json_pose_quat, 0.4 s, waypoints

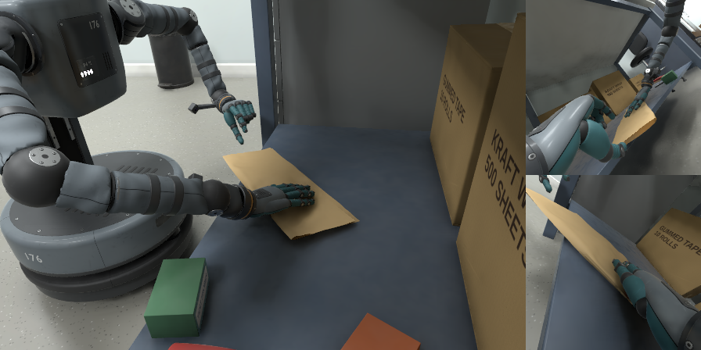R 481 -12 185, 13 25 -96, 49 83 28, 32, tips 56 103 75, 26 145 96, 5 156 99, -17 146 96, -40 122 87. L 322 248 278, 52 -58 -63, -42 47 -78, 31, tips 15 -14 125, 15 -78 126, 6 -43 75, -10 -40 66, -21 -39 59. Camera 675 -609 681, -29 81 -51, 95 29 -7
{"right": {"position": [0.481, -0.012, 0.185], "rotation": [0.031, 0.260, 0.955, 0.139], "gripper": 0.032, "thumb": [0.056, 0.103, 0.075], "index": [0.026, 0.145, 0.096], "middle": [0.005, 0.156, 0.099], "ring": [-0.017, 0.146, 0.096], "little": [-0.040, 0.122, 0.087]}, "left": {"position": [0.322, 0.248, 0.278], "rotation": [0.154, -0.323, 0.843, -0.402], "gripper": 0.031, "thumb": [0.015, -0.014, 0.125], "index": [0.015, -0.078, 0.126], "middle": [0.006, -0.043, 0.075], "ring": [-0.010, -0.040, 0.066], "little": [-0.021, -0.039, 0.059]}}

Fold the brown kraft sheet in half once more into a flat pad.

{"right": {"position": [0.479, -0.014, 0.180], "rotation": [0.024, 0.259, 0.957, 0.128], "gripper": 0.029, "index": [0.026, 0.141, 0.100], "middle": [0.005, 0.153, 0.102], "ring": [-0.018, 0.143, 0.100], "little": [-0.040, 0.123, 0.085]}, "left": {"position": [0.331, 0.235, 0.243], "rotation": [0.159, -0.322, 0.839, -0.408], "gripper": 0.025, "thumb": [0.016, -0.017, 0.125], "index": [0.015, -0.073, 0.126], "little": [-0.021, -0.039, 0.060]}}
